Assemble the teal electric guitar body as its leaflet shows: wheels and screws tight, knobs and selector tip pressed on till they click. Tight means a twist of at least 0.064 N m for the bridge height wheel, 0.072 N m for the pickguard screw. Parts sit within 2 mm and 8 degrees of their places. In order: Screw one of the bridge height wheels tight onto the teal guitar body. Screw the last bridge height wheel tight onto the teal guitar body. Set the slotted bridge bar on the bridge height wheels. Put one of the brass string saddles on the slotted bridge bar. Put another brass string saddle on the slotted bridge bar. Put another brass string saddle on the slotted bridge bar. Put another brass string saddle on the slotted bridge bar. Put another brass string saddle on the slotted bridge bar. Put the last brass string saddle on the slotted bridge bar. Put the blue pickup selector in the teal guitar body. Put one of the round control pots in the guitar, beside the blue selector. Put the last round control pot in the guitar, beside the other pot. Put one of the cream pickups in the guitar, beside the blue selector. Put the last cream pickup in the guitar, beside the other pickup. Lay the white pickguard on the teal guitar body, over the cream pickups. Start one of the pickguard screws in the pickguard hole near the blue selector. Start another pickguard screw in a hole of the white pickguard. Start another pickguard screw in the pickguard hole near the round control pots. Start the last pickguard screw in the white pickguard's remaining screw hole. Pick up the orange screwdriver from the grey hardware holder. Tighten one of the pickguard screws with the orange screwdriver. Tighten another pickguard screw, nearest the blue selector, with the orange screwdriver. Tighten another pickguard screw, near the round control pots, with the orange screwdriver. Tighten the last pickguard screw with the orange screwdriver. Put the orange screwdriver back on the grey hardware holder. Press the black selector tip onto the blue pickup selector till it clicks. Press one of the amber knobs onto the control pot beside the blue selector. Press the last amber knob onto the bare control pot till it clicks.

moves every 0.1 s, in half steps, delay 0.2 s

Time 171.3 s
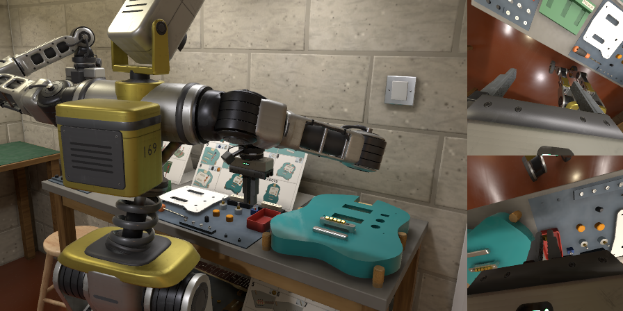C515 R513600506500600500423500563010e572553467 L387547559500600500594500465110e334524522

R540500490500586500500
R540500490500588500500
R543500489500588500500
R543500489500588500500
R540500490500588500500
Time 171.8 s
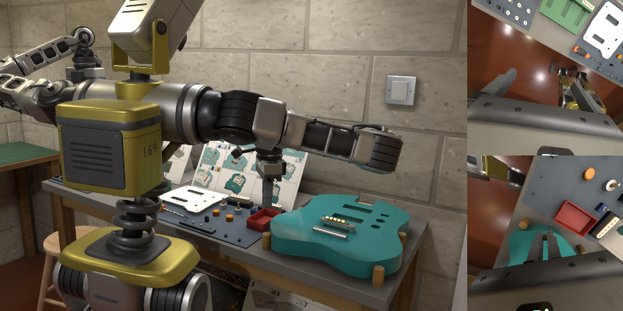C515 R524600503500600500495500600010e575549453 L387547559500600500594500465110e334524522

R540500490500586500500
R540498490500586500500
R540500490500588500500
R540500490500588500500
R541500488500588500500
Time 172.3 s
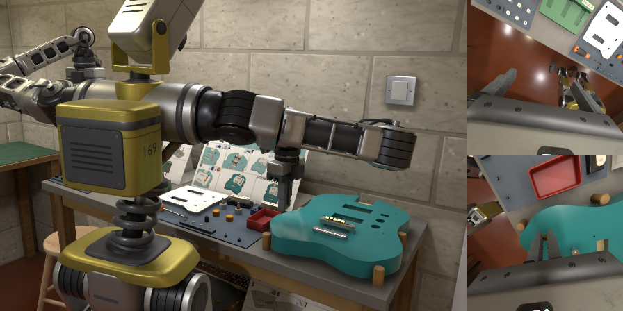C515 R535600500500600500570500571010e576544441 L387547559500600500594500465110e334524522

R541500488498588499500
R540498490500586500500
R540500490500586500500
R540500490500588500500
R542500490501588498500
